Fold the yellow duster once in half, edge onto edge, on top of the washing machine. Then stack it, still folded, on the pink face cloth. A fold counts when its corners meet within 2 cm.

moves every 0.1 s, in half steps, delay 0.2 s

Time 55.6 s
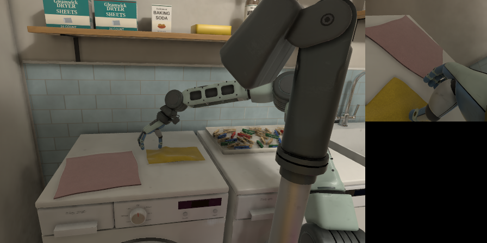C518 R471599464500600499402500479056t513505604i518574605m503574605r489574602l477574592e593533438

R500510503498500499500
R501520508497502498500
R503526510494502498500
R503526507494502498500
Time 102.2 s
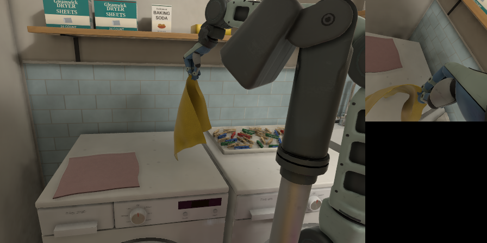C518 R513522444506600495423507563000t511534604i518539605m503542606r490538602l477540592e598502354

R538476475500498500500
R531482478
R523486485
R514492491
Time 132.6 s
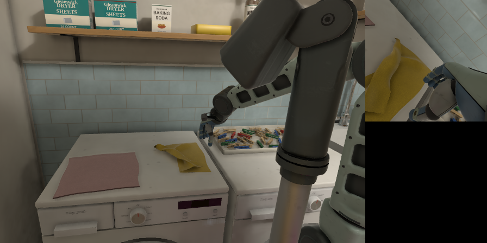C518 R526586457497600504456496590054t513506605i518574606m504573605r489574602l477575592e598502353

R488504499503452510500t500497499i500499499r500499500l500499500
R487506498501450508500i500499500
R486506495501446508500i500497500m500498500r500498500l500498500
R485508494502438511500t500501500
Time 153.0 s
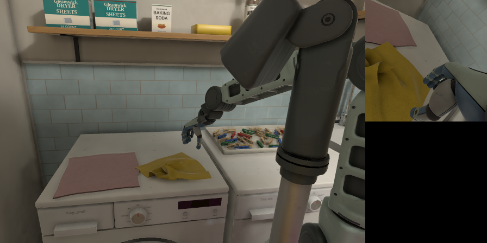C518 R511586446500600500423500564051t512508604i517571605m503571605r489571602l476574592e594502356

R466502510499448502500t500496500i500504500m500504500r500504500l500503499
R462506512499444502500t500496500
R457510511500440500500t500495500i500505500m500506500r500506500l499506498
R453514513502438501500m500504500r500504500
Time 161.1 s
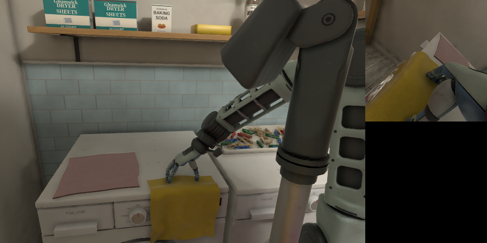C518 R505608421497600500402497482080t514493603i518589604m505590605r489590602l476588586e593503370

R494506533501502498500
R494506540m497496501
R493506547500502497500t498501500
R493506551m497496501
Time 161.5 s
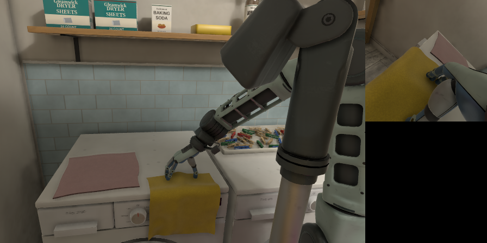C518 R503608426497600500402497482080t514493603i518589604m505590605r489590602l476588586e594504378

R490504555
R489504556501502498500t498500500
R489504556
R491504557500504497500m498498501
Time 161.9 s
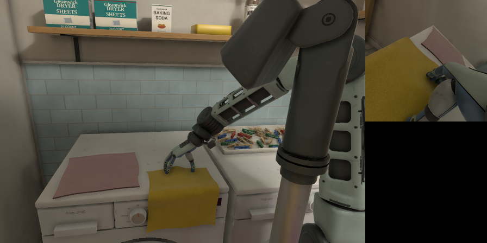C518 R501609438498600500402498482080t513494603i518589604m503589605r489590602l476588586e594506389

R491504557
R489504556
R490504555501502498500
R491504557
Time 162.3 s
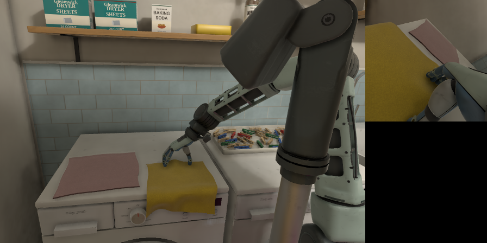C518 R498609451498600499401498484080t512493603i518589604m503589605r489590602l476588586e593510400

R489504556t500501500m500497502
R489504556
R491504557t501500500
R492504556500502497500
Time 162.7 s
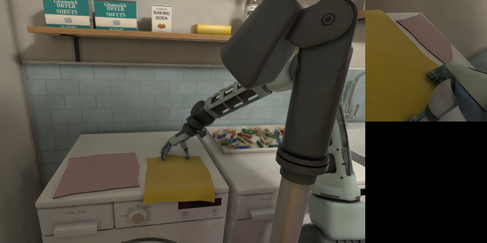C518 R496609462498600500401498484080t512494603i518589604m503590605r489590602l476588586e592514409

R491504557500504497500t500497501
R490504555t500496501m499496501
R490504555
R490506552m499497500
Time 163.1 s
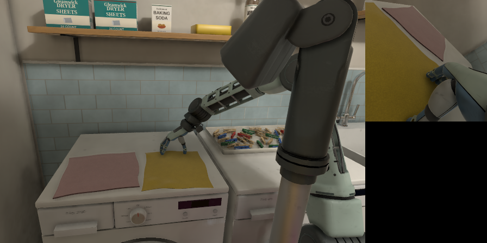C518 R494608475498600500401497485080t513491603i518589604m503590606r489590602l476588586e589519418

R492504546501502498500
R495504541
R495504534t499501500
R496504526t498501500
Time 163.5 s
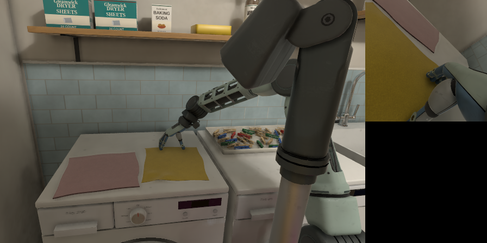C518 R492609485498600500401498486080t514489603i518589604m503589605r489590602l476588586e587523424

R495504521
R499504514500502500500m499499500
R500504507t499501500
Rt499502500
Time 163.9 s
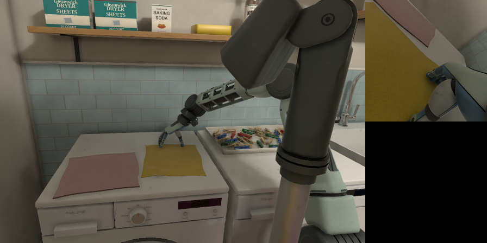C518 R490609491498600500401498486080t513489603i518589604m503589605r489590602l476588586e586526428

Rm500500501
Rt499503501
Rt500503501
Rt500504501
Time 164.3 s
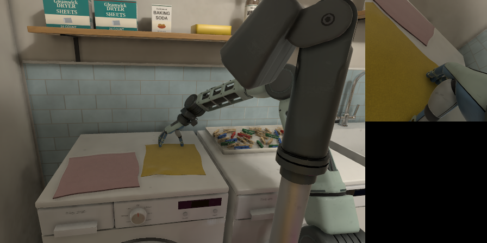C518 R490609491497600500401497487080t512490603i518589604m503589606r489590602l476588586e586526428

R503504500t500504501m500501500
Rt500504501
Rt500504501
Rt501504501
hold
hold
Rt501502500
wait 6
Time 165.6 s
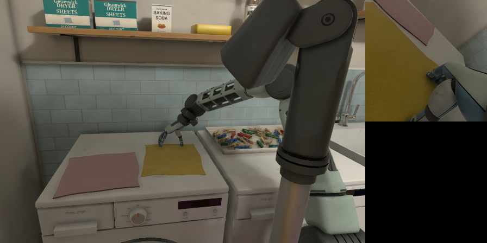C518 R491609492497600500401498487080t513492603i518589604m503590605r489590602l476588586e586526428

hold
Rm499500500
hold
hold
Rm499500501
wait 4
Rm500499500
Rt501502500
hold
hold
hold
Rt501501501m501499501
hold
hold
R501494498t501501500
R502486497
R502476494t500498500
R505466489500504500500t499498501i500498501m500498499r500498500l500498501
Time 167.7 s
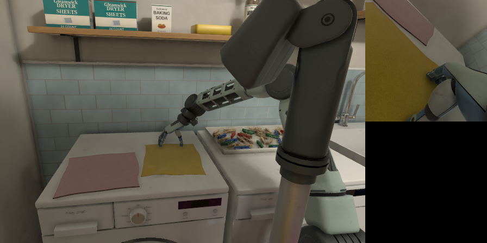C518 R491608492498600500401498487080t514494603i518589604m504589606r489590602l476588586e586525427

R511458478500514500500
R517456466500524500500t499503501i500496501m500497499r500496500l500498501
R525456452500530500500t499507502i500498501m499500500r500497500l500498501
R532456439500534500500t500518502i500494502m500498501r500496500l500497502
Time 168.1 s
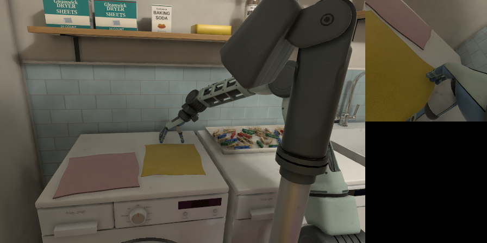C518 R492601488498600500400498494080t513491604i517588605m504587605r489588602l477586587e587519418

R535462427500536500500t500504501i500496501r500496500l500498501
R539472422500536500500t500514501i500491502m500494500r500495500l500496502
R542482422500534500500t500494498i500501499m500498499l500499501
R540488420502534501500t500496498i500500498m500496499r500494500l500496502
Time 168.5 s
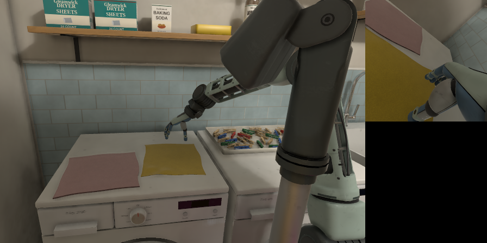C518 R499593474498600500402498520068t513503606i517582606m504585606r489583602l477583588e591508395

R540496420502536501500t500494498i500501498m500495500
R540502418500536500500t500501499i500498499r500494500
R538510424500534500500t500504500i500494500m500495500l500496501
R534514429500530500500t500505500i500494500m500495500r500497500l500497501
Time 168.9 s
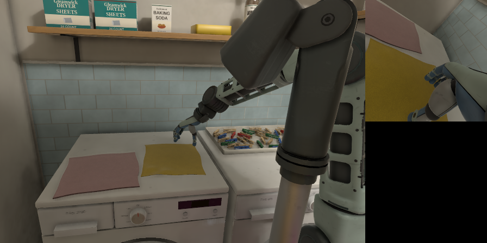C518 R508591457497600502411496545066t513500604i517580605m504579605r489577602l477578591e594503369

R527518443500520500500t500504500i500497500m500499500
R522520452501512498500t501517499i500492500m500496500
R516518465t500501500i500498500m500498500
R510514475
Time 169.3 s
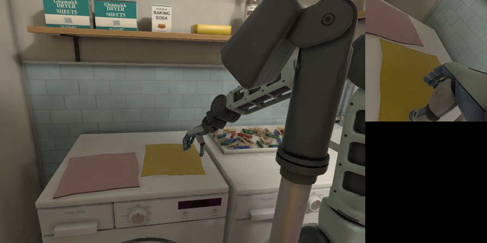C518 R516595442497600503422496562053t513508604i517573605m504575605r489573602l477575592e596502353

hold
R501500496
hold
hold
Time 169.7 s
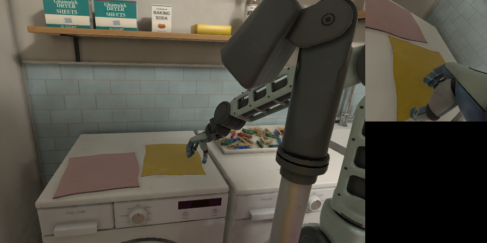C518 R517597439497600503422496563053t513507604i517572605m504573605r489573602l477575592e596502351

R501516498
R503532500
R503536500
R503534500
R500528500
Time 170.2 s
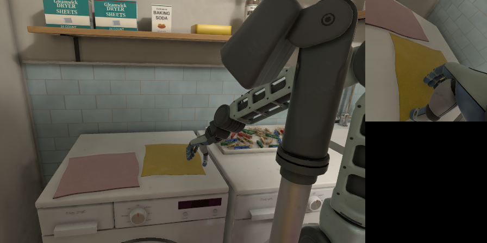C518 R517602439497600502422496562053t513506604i517572605m504573605r489573602l477575592e596502355

R501522498
R501516498
R500510500
R498510499
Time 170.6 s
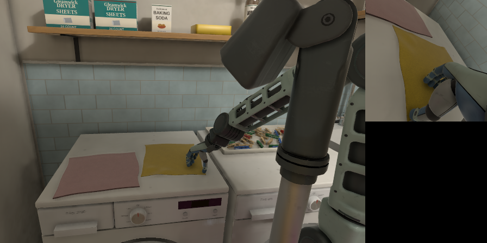C518 R517608440497600503422496562054t513506604i517572605m504573605r489573602l477575592e596502358

hold
hold
R498508499500500503500t499506500i500494500m500495500r500495500l500495500
hold
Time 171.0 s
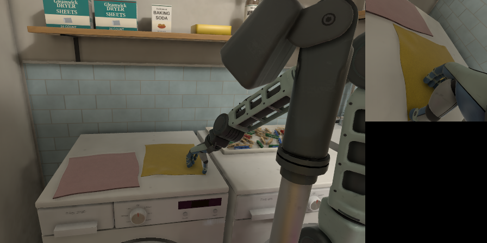C518 R518608440498600502422498563053t513506604i517572605m504573605r489573602l477575592e595502359

Rm500495500r500495500l500496500
R497506498t499506500i500495500m500495500r500495500l500496500
Ri500495500m500495500r500495500l500495500
Rt499506500i500495500m500495500r500495500
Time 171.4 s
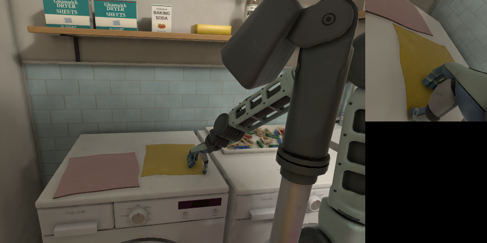C518 R518608440498600501422498563047t514507604i517566605m504569605r489568602l477570592e595502359

Ri500496500m500495500r500495500l500496500
Ri500496500m500495500r500495500l500495500
Rt499502500i500496500m500495500r500495500
Rt499501501i500496500m500495500r500495500l500495500
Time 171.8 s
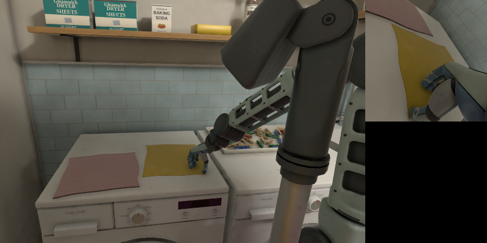C518 R518608440498600501422498563041t513508604i517561605m504563605r489562602l477564592e596502359

Ri500496500m500495500r500495500l500495500
Ri500496500m500495500r500495500l500495500
Ri500496500m500495500r500495500l500495500
Ri500496500m500495500r500495500l500495500
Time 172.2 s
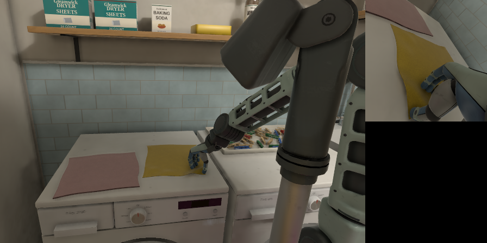C518 R518608440498600501422497563036t513508604i517556605m504557605r489556602l477558592e595502359

Ri500496500m500495500r500495500l500495500
R497508498i500496500m500495500r500495500l500494500
Ri500496500m500495500r500495500l500494500
Ri500496500m500495500r500495500l500494500
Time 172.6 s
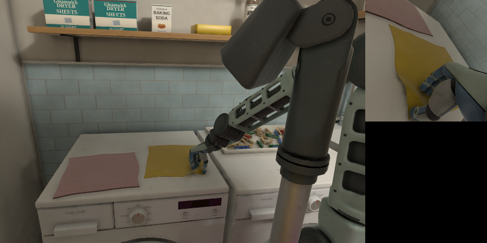C518 R518608440498600501422498563030t513508605i517551605m504551605r489550602l477552592e595502359

Ri500495500m500495500r500495500l500494500
Ri500495500m500495500r500495500l501494500
Ri500495500m500495500r500495500l501495500
Ri500495500m500495500r500495500
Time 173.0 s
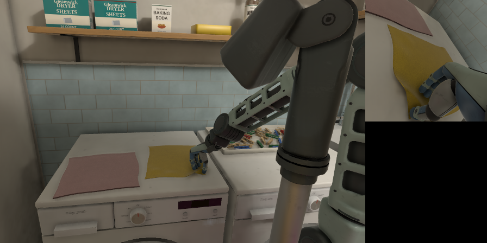C518 R518608440498600501422498563025t513508605i517546605m504545605r489544602l476544592e595502359

Ri500495499m500495500
Rt500517498i500495498m500498499
Rt502536491i499487494m500494496
Rt505550479i498480488m501490493
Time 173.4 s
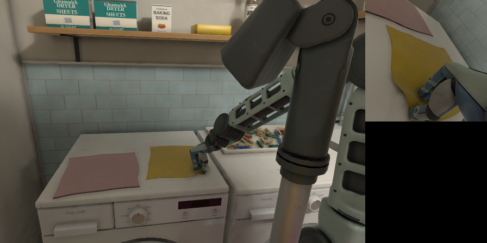C518 R518608440498600501422498563018t513508605i517540605m504539605r489538602l477540592e595502359

Rt506545476i497480486m501488493
Rt506539478i497479486m502489494
hold
Rt506539477
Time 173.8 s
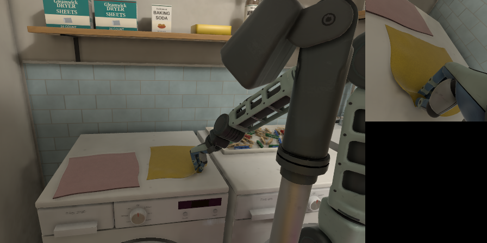C518 R518608440498600502422497563000t513526602i517536603m504537603r489538602l477540592e595502359

Rt506540476
R496494502498506499500
R494474508497518498500t506540475
R491458516498526496500t506540475m502488493
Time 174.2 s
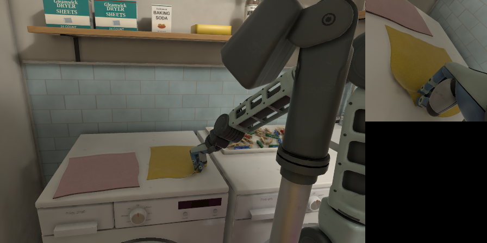C518 R517608440498600501423498564000t513527603i518537604m503537604r489538602l477540592e595502359

R492452521496532495500
R493454530495534494500
R494456535494534495500t506540475
R495460538494536495500
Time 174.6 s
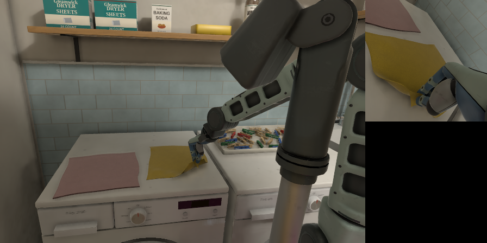C518 R516599445502600498439503579000t513528603i518537604m503537605r489538602l477540592e593502356

R495466541494536495500
R494470545494536495500
R496476549492534497500
R498480550492534497500e518508584
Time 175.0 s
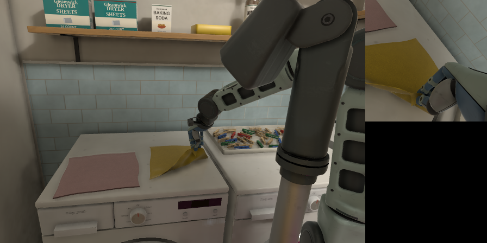C518 R515591454504600492463509592000t513528603i518538604m503538605r489538602l477540592e593502366

R500484552492534497500e516512588
R501490553493534500500e509514583
R500496554493534500500
R501500553493534500500
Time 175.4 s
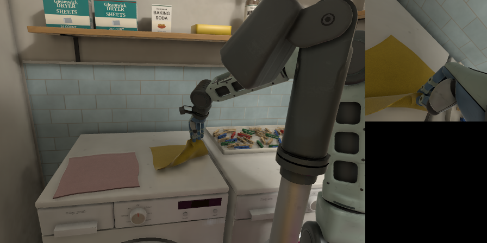C518 R514588466502599484488516598000t513528603i518538604m503538605r489538602l477540592e596505384

R503506551493534500500
R505510551493534500500
R506516549492534501500
R506520546492534501500
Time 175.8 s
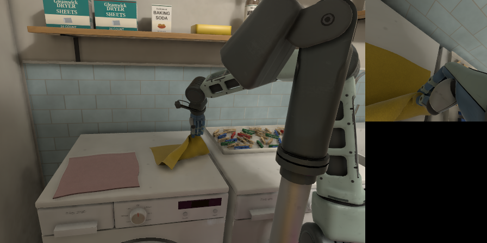C518 R515590478497598479514522597000t513529603i518538604m503538605r489538602l477540592e595509399

R508524543493534503500
R509528539493534503500
R508532533493534503500
R509536529495534504500
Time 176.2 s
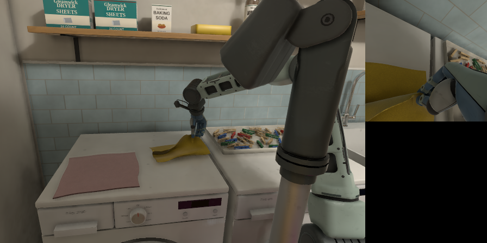C518 R516596487489596474538528588000t513529603i518538604m503538605r489538602l477540592e592515411

R511542525494534505500e495524541
R510542520494530505500e499522539
R507528510496518502500
hold
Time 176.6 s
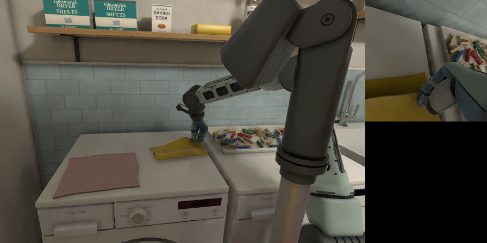C518 R518605494479594473557534575000t513529603i518538604m503538605r489538602l477540592e591520420

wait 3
Rt506538476i496477485m502488492r500501500
Rt503528486i498488493m501497496r499507501l499504500
Rt500506498i500508500m500513501r499518502l498515501
Rt499490502i500520501m500521501r499520500l499521500
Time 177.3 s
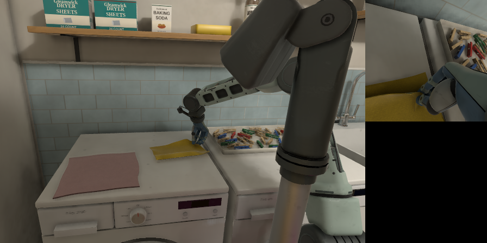C518 R518606494479594473559534573000t514529603i518539604m503538605r489539602l477541592e591520420

Rt499486502i499520500m500518500r500515499l501518500
Rt499485503i499517500m500514500r501508498
Rt500494501i500507500m500506500r501504499l501504499
Rt500499500i500501500m500502500r501502500
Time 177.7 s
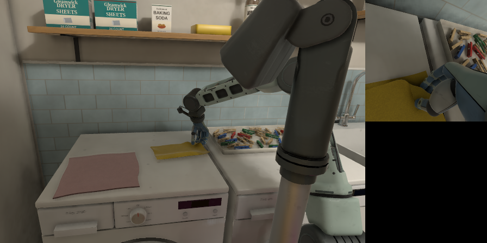C518 R518606494479594473559534573028t513519604i517560605m504559605r489559602l477562592e591520420

hold
hold
R500498500503500500500
R502498504511500491500
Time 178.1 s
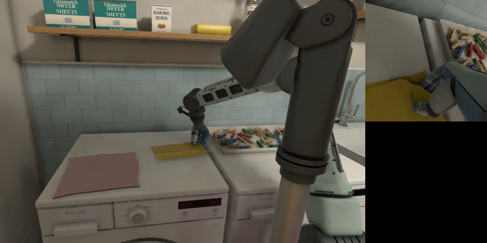C518 R518606494479594473559534573030t513518605i517561605m504561605r490561602l477563592e591520420

R505500511520500482500
R508502516527500480500
R509502519528500478500
R509500519529500477500
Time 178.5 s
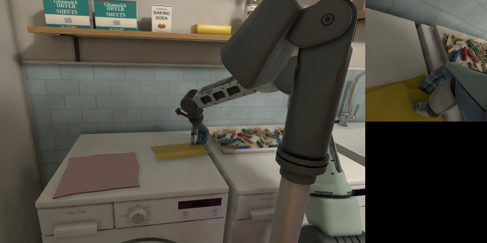C518 R520607497489598486562518577030t513518604i517561605m504561605r490561602l477563592e586519418

R509500519529500477500
R507498517528500478500
R505500514524500480500
R504500505515500489500
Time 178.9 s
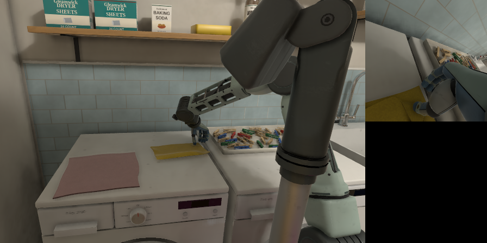C518 R522607502506600507562491578030t513518604i517561605m504561605r490561602l477563592e580520417

R500496500
R501486498
R501472498
R502450501496500502500
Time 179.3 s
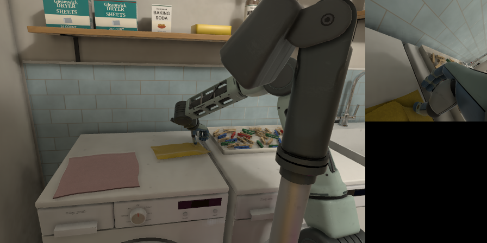C518 R522606503511598514562483577030t512518604i517561605m504561605r490561602l477563592e578520416

R503438502494500505500
R505432504491500509500e523490489
R505442504490500507500
R503464502
